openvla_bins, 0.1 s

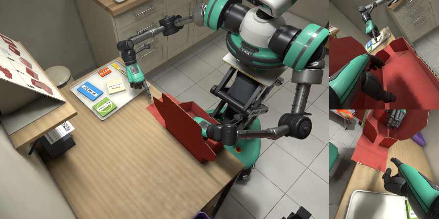R -120 -111 1220, 2 58 82, 42 73 -53, 0, tips 31 83 87, 26 143 97, 5 40 64, -10 38 58, -21 38 54. L 132 96 1043, -16 45 88, 70 68 -22, 84, tips 15 3 124, 21 -95 125, 4 -96 125, -12 -96 121, -28 -97 106. Base. Camera 1785, -3 -60 -80

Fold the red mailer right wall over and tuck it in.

128 128 128 128 128 128 0 128 128 128 128 128 128 128 128 128 128 128 128 128 128 128 128 133 134 120 137 125 223 128 128 128 128 128 128 128 128 128 128 128 128 128 128 128 128 128 128
